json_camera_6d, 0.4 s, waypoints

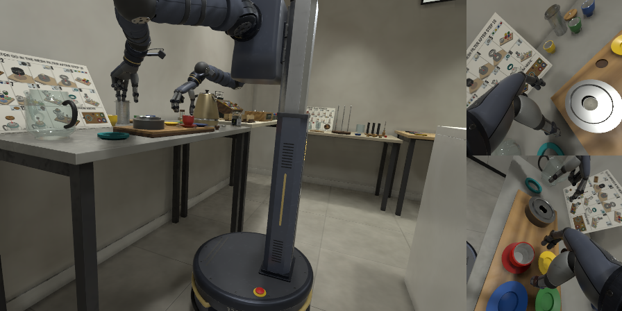R -227 -212 1187, -7 98 19, -71 8 -70, 69, tips 15 5 125, 24 88 125, 6 88 125, -10 40 66, -21 40 59. L -396 -215 967, -6 98 19, 77 17 -62, 93, tips 15 7 125, 24 -101 126, 7 -100 125, -10 -40 66, -21 -39 60. Base. Camera 931, 7 -98 -19
{"right": {"position": [-0.227, -0.212, 1.187], "rotation": [0.702, 0.178, -0.689, -0.709, 0.084, -0.700], "gripper": 0.069, "thumb": [0.015, 0.005, 0.125], "index": [0.024, 0.088, 0.125], "middle": [0.006, 0.088, 0.125], "ring": [-0.010, 0.040, 0.066], "little": [-0.021, 0.040, 0.059]}, "left": {"position": [-0.396, -0.215, 0.967], "rotation": [0.638, -0.102, 0.764, 0.768, 0.168, -0.619], "gripper": 0.093, "thumb": [0.015, 0.007, 0.125], "index": [0.024, -0.101, 0.126], "middle": [0.007, -0.100, 0.125], "ring": [-0.010, -0.040, 0.066], "little": [-0.021, -0.039, 0.060]}, "base": [0.000, 0.000, 0.000]}

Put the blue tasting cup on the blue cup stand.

{"right": {"position": [-0.336, -0.235, 1.297], "rotation": [0.642, 0.185, -0.744, -0.764, 0.071, -0.642], "gripper": 0.071, "thumb": [0.015, 0.004, 0.125], "index": [0.024, 0.090, 0.125], "middle": [0.006, 0.090, 0.125], "ring": [-0.010, 0.040, 0.066], "little": [-0.021, 0.040, 0.059]}, "left": {"position": [-0.396, -0.215, 0.968], "rotation": [0.638, -0.102, 0.764, 0.768, 0.167, -0.619], "gripper": 0.093, "thumb": [0.016, 0.007, 0.125], "index": [0.024, -0.101, 0.126], "middle": [0.007, -0.100, 0.125], "ring": [-0.010, -0.040, 0.065], "little": [-0.021, -0.039, 0.059]}, "base": [0.000, 0.000, 0.000]}
